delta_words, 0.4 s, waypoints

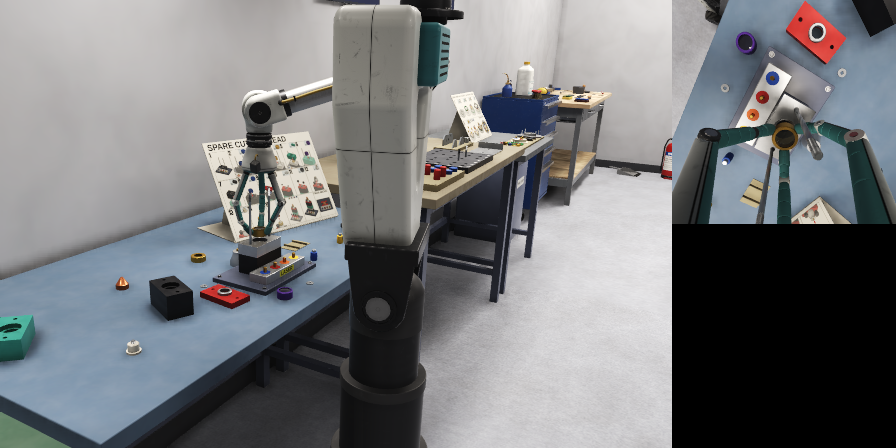R -173 434 1374, 0 100 0, -87 0 49, 30, tips 0 -20 199, 19 12 199, -19 12 199. Base. Camera 548, 1 29 96, 100 -3 0

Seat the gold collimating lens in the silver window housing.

R right 1 down 16 tipaway 0 close 15t500511497i481491493m518491494 B500500500
